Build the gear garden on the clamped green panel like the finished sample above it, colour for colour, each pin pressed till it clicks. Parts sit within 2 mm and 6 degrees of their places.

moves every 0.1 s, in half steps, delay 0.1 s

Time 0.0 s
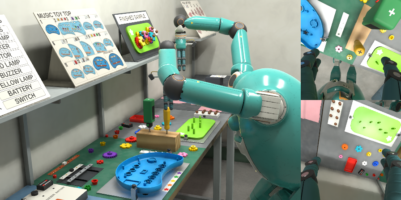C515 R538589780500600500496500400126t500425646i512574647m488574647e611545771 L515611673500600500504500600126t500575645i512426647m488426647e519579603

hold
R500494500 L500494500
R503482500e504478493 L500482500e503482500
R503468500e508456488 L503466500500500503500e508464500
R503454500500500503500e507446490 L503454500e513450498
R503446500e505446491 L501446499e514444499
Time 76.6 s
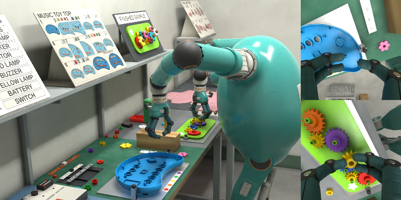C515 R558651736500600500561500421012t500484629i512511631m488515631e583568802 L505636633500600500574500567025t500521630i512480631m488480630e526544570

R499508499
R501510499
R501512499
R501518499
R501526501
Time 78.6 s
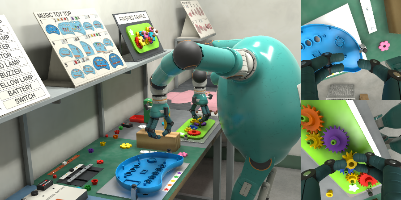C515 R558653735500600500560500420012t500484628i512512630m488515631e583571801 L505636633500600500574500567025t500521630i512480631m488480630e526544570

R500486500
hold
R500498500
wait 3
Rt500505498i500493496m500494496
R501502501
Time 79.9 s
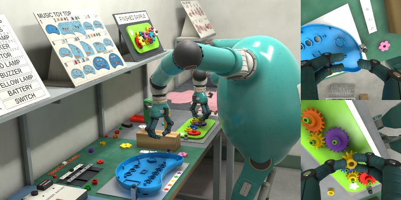C515 R558652736500600500560500420012t500484628i512512631m488515631e584569802 L505636633500600500574500567025t500521630i512480631m488480630e526544570

R503508500
R500510500
R500512500
R500516500
R501522499
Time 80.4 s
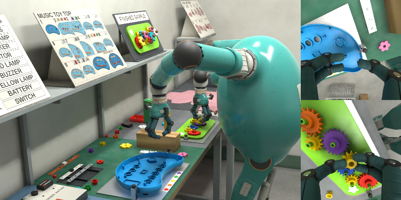C515 R559654736499600500561501420012t500484628i512511631m488515631e584571802 L505636633500600500574500567025t500521630i512480631m488480630e526544570

R503524500
R503522500
R503520500
R500516500
R500510500m500495498
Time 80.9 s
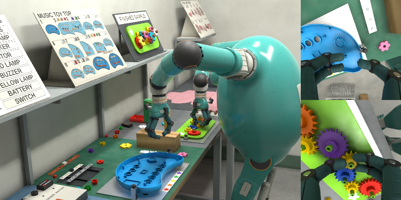C515 R559660736499600500561500420012t500484629i512511630m488514631e584575801 L504636633500600500574500567025t500521630i512480631m488480630e526544570

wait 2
Rt500503499i500497498m500498499
R500502500t500500501i500499500m500499500
R500500500t500498500i500502500m500502500
R500496500t500497500i500503500m500503500
R500486500t500496500i500504500m500504500
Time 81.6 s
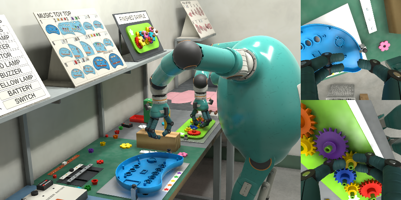C515 R559660736500600500561500420015t500482629i512512630m488515630e584576801 L505636633500600500574500567025t500521630i512480631m488480630e526545570

R500474503t500492500i500511500m500508500
R496466504500502500500t500493501i500512500m500508500
R489466512500508500500
R472478531501524499500t500498500
R453492551501542499500m500502500
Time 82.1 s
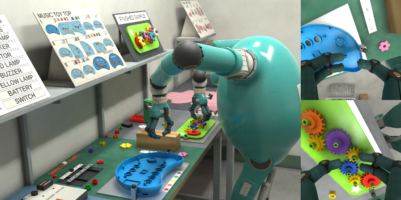C515 R557653738500600500557500417034t500474630i512524630m488524630e585571802 L505636633500600500574500567025t500521630i512480631m488480630e526544570

R443498567500558500500
R442500574499566501500
R442500574500570500500e520492511
R448500569500572500500
R449500561501572501500
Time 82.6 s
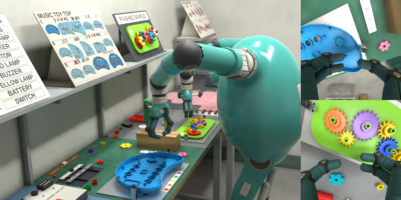C515 R542652757500600500501500400035t500473629i512525630m488526630e591569806 L505636633500600500574500567025t500521630i512480631m488480630e526544570

R453504560500572500500
R453502557500572500500
R455502554501572501500
R455502551501570501500e490502493
R454504553501570501500e486502492
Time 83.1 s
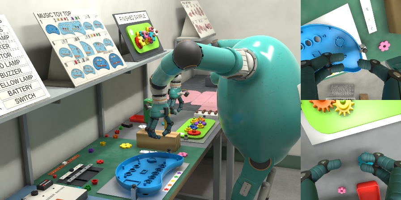C515 R529653773501600500437500422035t500473629i512525630m488526630e591570806 L505636633500600500574500567025t500521630i512480631m488480630e526544570

R453506554500572500500
R451508556500572500500
R446506559501570501500
R442508563501570501500
R442510569501568501500
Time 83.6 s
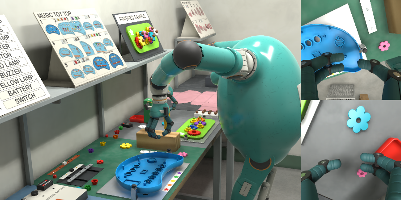C515 R515655789501600500402501480035t500473629i512525630m488526630e586573803 L505636633500600500574500567025t500521630i512480631m488480630e526544570

R443512573501562501500
R456516557501544501500
R472520537501526501500
R487512518501512501500
hold
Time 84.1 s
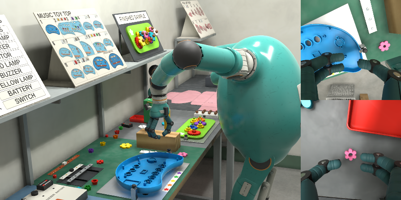C515 R504659803501600499403501523035t500473629i512525630m488526630e575579793 L505636633500600500574500567025t500521630i512480631m488480630e526544570

R499500501
hold
hold
R503516497500504500500
R505532494500508500500
R504534496
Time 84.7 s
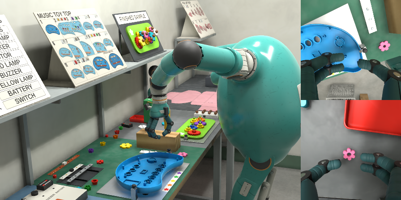C515 R503660803500600500403500525035t500473629i512525630m488526630e574580792 L505636633500600500574500567025t500521630i512480631m488480630e526544570

R500524500
R500520500
R501518499
R500510500
R500504500
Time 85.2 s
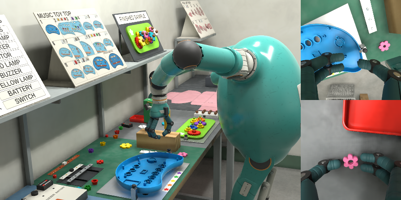C515 R504667803500600500404500527035t500473629i512525630m488526630e574585790 L505636633500600500574500567025t500521630i512480631m488480630e526544570

Ri500500501
Rm500500501
Rt500505501i500496501m500496501
hold
Ri500495500m500495500
Rt500503500i500495500m500495500
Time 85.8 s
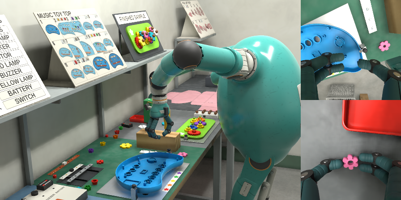C515 R504667803500600500404500527028t500477630i512522631m488523631e574585790 L505636633500600500574500567025t500521630i512480631m488480630e526544570

Ri500495500m500495500
Rt500502500i500495500m500495500
Rt500499500i500499500m500499500
Rt500501498i500499499m500499499
Rt500504497i500497498m500498498
Rm500497498
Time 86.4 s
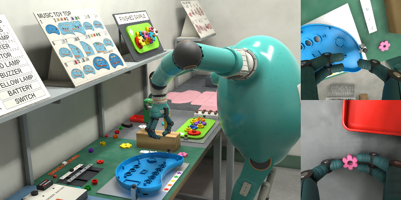C515 R504667803500600500404500527024t500477629i512518630m488518630e574585790 L505636633500600500574500567025t500521630i512480631m488480630e526544570

Rt500506499i500495499m500495499
R500498500t500505499
R500488500e499484504
R503476497t500505498
R515470487
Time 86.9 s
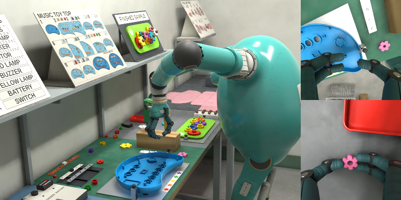C515 R504667803500600500404500527022t500479629i512518630m488517630e574584790 L505636633500600500574500567025t500521630i512480631m488480630e526544570

R536476470500498500500
R556482454500494500500
R573486439499492499500
R586484424499490499500
R596476414499488499500e557466542
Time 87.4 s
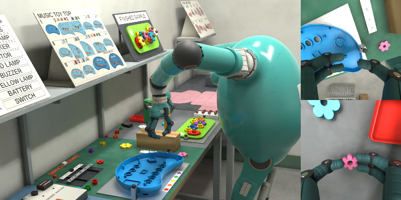C515 R516660793500600500403500523022t500479629i512518630m488517631e585576802 L505636633500600500574500567025t500521630i512480631m488480630e526544570

R601474411499488499500e549466532
R600478410499486499500e541476524
R596478411499488499500e530484514
R593478414500490497500e520488511
R572484431500492497500e510494504
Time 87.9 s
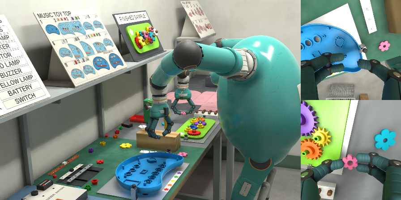C515 R542654769499600500401499512022t500479629i512518630m488517631e599569810 L505636633500600500574500567025t500521630i512480631m488480630e526544570

R546500456e501504501
R523506478499498499500
R508506491
R500500497
hold
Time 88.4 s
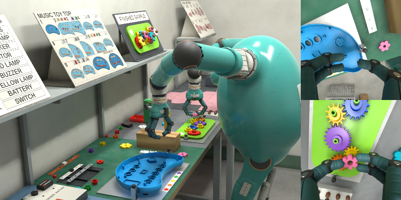C515 R554653758500600500400500508022t500479629i512518630m488517631e600569811 L505636633500600500574500567025t500521630i512480631m488480630e526544570

hold
R497502500
R496506499500504500500
R494508497
R496510499500502500500
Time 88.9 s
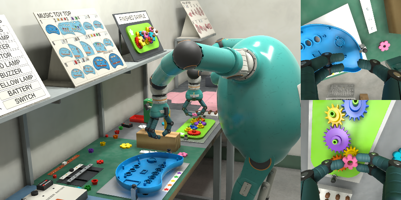C515 R553653758500600500400500509022t500479629i512518630m488517631e599570810 L505636633500600500574500567025t500521630i512480631m488480630e526544570

R497510500
R500510500
R500512500
R499516499
R499514499
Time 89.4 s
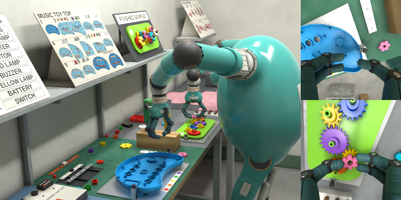C515 R552656757500600500401500510021t500479629i512517630m488517630e598571810 L505636633500600500574500567025t500521630i512480631m488480630e526544570

hold
hold
hold
Rt500503499m500497498 L482508502500492500500t500505500i500495500m500495500
R499500499t500501500i500499500m500499500 L458518507500480500500
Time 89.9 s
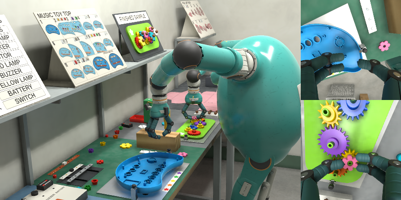C515 R553658757501600500401500510021t500479629i512517630m488517630e598573810 L505636633500600500574500567025t500521630i512480631m488480630e526544570

Rt500499500i500501500m500501500 L430530511500462500500
R497498500t500498500i500503500m500502500 L409538516500444500500i500498500
R497488500t500497500i500504500m500504500 L403538517500432500500
R501476501t500496500i500505500m500504500 L406532516500428500500
R519468515 L409528514499426501500
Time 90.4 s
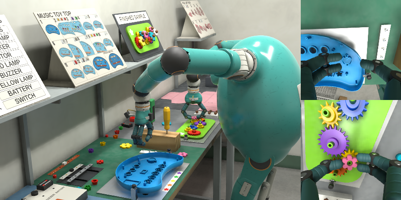C515 R552657757500600500401500510026t500476629i512519631m488519630e598572810 L485645637501600500541500591035t500526630i512475631m488475630e516551578

R538468532t500499500i500504500m500503500 L408528511499426501500e461524548
R559466557500502500500 L407526512500426503500
R574464574m500502500 L404526515500426503500
R585460584499502499500 L400526514499428501500
R588456590 L400526511499434501500
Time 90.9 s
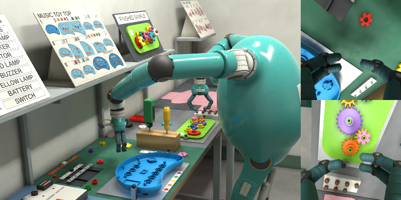C515 R564647769500600500401500511033t500474629i512525631m488524631e616562816 L459652640501600500472500596035t500527630i512475631m488475630e505559592

R584456589t500500501 L422526507500454503500
R578460580500502500500 L451526503500474503500
R559472560 L476516500
R535486538 L493506499499498501500
R515496519
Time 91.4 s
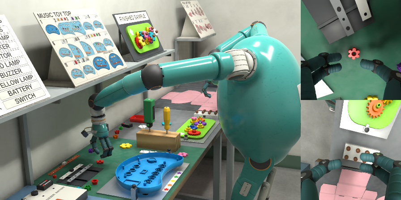C515 R586636790499600500401499512034t500474630i512525631m488524631e650547813 L442658642501600500438500579035t500527630i512475631m488475630e499569606

R505500507
hold
hold
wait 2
L499500501
L497500503
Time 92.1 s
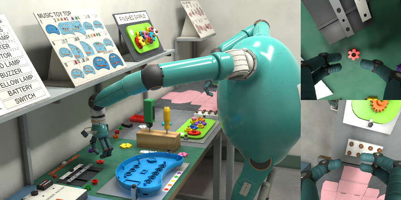C515 R588636793500600500401500512034t500474630i512525631m488524631e653546812 L441659642500600499438501579035t500527630i512475631m488475630e499569606

hold
hold
hold
L495520506
L491538510
L493538507
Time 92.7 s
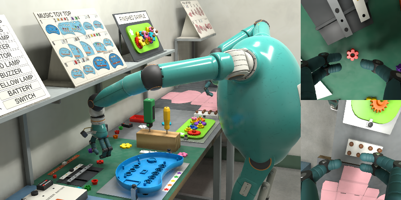C515 R588636793500600500401500512034t500474630i512525631m488524631e653546812 L441660643500600499438501579035t500527630i512475631m488475630e499570608

L497524503
L501518499
L500516497
hold
L499504499
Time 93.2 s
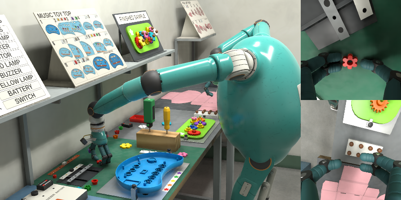C515 R588636793500600500401500512034t500474630i512525631m488524631e653546812 L440667644500600499438501579035t500526629i512475630m488475630e498575611

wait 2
Lt500494500i500505500m500505500
hold
L500504500
Li500504501m500504501
Lt500503501i500504501m500504501
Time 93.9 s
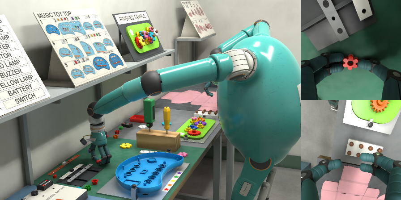C515 R588636793500600500401500512034t500474630i512525631m488524631e653546812 L440667644500600499438500579025t500521629i512479630m488479630e498576611

Lt500503500i500500501m500500501
Lt500500499i500501499m500500499
Lt500496498i500501499m500501499
Lt500495498i500503498m500503498
hold
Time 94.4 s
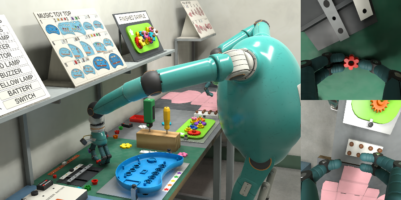C515 R588636793500600500401500512034t500474630i512525631m488524631e653546812 L440667644500600499438501579025t500522628i512481630m488481630e498576611

Lt500496499i500505499m500505499
L500496500
L501484501t500496499
L506474511t500495499
L514474529t500494498i500504499m500504499
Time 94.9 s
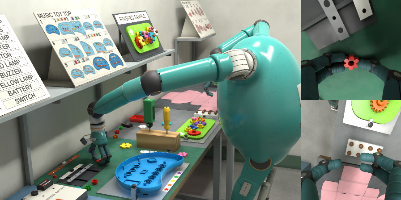C515 R588636793500600500401500512034t500474630i512525631m488524631e653546812 L440666644500600499438501579022t500521629i512482630m488482630e498575611

L528482558
L543492589
L551496610500502500500e490486543
L553496617e489490556
L550494620501502499500e491498565
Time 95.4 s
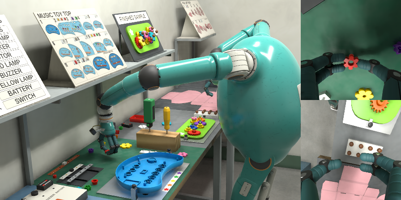C515 R588636793500600500401500512034t500474630i512525631m488524631e653546812 L449662662500600499439500579022t500521629i512482630m488482630e497570616

L546498624501504499500
L540502627
R500500500 L538510630500502500500
L546512630500504500500
L560506624500504500500
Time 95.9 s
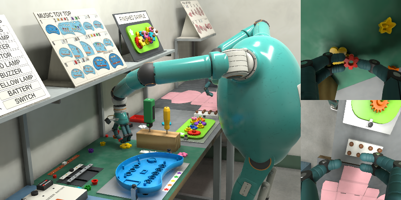C515 R588636793500600500401500512034t500474630i512525631m488524631e653546812 L461662697500600500441500580022t500521629i512482630m488482630e496573638

L577496612500504500500
L594492595
L611488575501504501500
L619484550
L624482533500502500500
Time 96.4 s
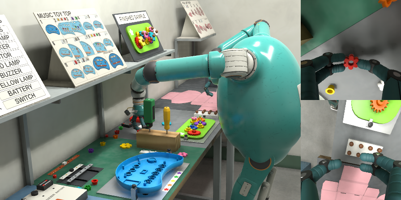C515 R588636793500600500401500512034t500474630i512525631m488524631e653546812 L485661725500600500444500583022t500521629i512482630m488482630e501573658

L627480525500504500500e507470525
L628480523e510472534
L631482523500502497500e517482540
L632484519500502497500
L628480515
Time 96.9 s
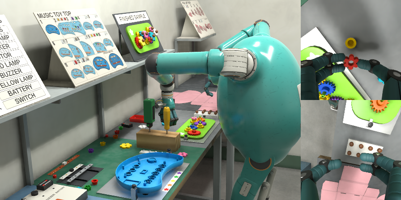C515 R588636793500600500401500512034t500474630i512525631m488524631e653546812 L520656732500600500446500584022t500521629i512482630m488482630e503567667

L628484512499502499500
L624488511499504499500
L602494507
L571500503
L541504500
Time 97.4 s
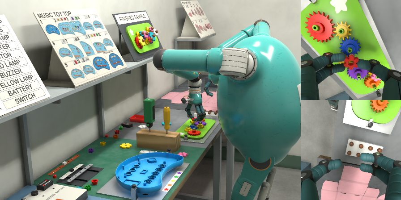C515 R588636793500600500401500512034t500474630i512525631m488524631e653546812 L553652735500600500448500585022t500521629i512482630m488482630e512565680

L516502501
hold
hold
hold
L497506500500498500500
L496510499500496500500
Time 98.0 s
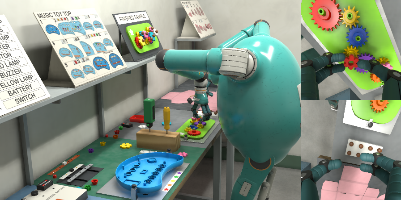C515 R588636793500600500401500512034t500474630i512525631m488524631e653546812 L559653735500600500448500585022t500521629i512482630m488482630e514566683

L496510499
L497510500
L499512499
L500512497
L500514500
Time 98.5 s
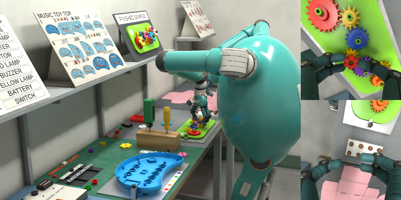C515 R588636793500600500401500512034t500474630i512525631m488524631e653546812 L558656735500600500446500584022t500521629i512482630m488482630e514567683

L499518501
L499512501
hold
hold
hold
hold
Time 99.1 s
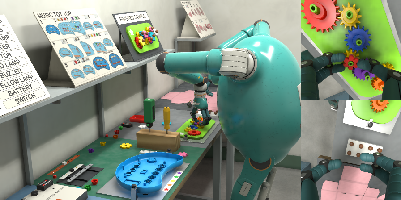C515 R588636793500600500401500512034t500474630i512525631m488524631e653546812 L558658735500600500446500584021t500520629i512482630m488482630e514569683

hold
hold
hold
Li500505498m500505498
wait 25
R481506494t500494500i500506500m500507500 Lt500497499i500503499m500504499
R460514485500498500500t500490504i500511505m500511505 L497500500t500499500i500501500m500501500
R427522473501496499500t500492503e413532523 L497498500t500501500i500499500m500499500
R400528467501496499500t500495502e381540520 L500494500t500503500i500497500m500497500
R387534461500494500500 L500484500t500504500i500496500m500496500
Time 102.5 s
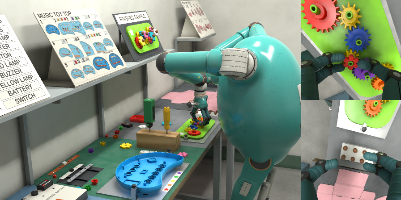C515 R579639790500600500401500511050t500466633i512534635m488533634e642550815 L558658735500600500446500584023t500521629i512481631m488481631e514569683

R387538458500492500500 L497472497t500504500i500496500
R384538455501490501500 L481456482m500497500
R382536454500490503500t500500501 L460440466i500498500
R379536451499490501500 L443424447500502500500
R379536448500492500500t500499501e383540449 L435414432e453430413
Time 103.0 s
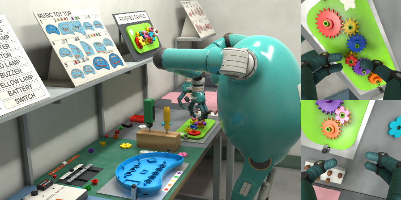C515 R547649778501600500400501503054t500464633i512535636m488535635e607564814 L553648732500600500446500584032t500525629i512476631m488476631e510562678

R382530454501494501500e393532442 L437410420499502499500e458426398
R392526460500494503500e410530441 L443410412499502499500
R422524472500496503500 L445424397500504500500
R454522482 L447440386
R479512494501498501500 L454450379497504500500
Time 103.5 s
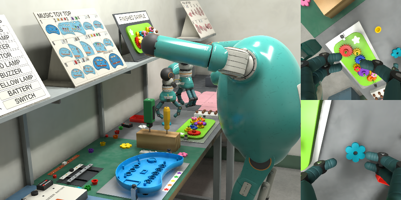C515 R518657767501600500400501498055t500463634i512535636m488535635e580574799 L536625709500600501448499586033t500526629i512476631m488476631e499544648

L460456376497504500500e512466351
L460470376497504500500e528476349
L455486377497504500500e541492350
L447506378499504499500e554506354
L440526376499504499500
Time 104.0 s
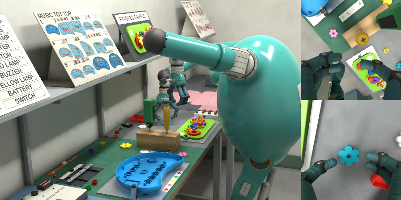C515 R515658766501600500400501497055t500463634i512535636m488535635e578574796 L524615675499600500452499587033t500526629i512476631m488476631e503537606

L437542379
L439552386499502501500
L446564393499504501500
L457568405
L476562429
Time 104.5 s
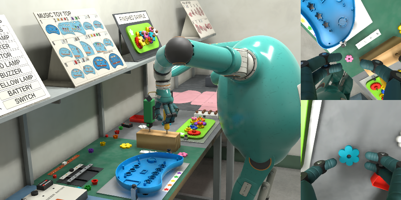C515 R515659766501600500400501497055t500463634i512535636m488535635e578575797 L508627643500600500454500589033t500526629i512476631m488476631e521542575

L495546458
L504526481
hold
hold
hold
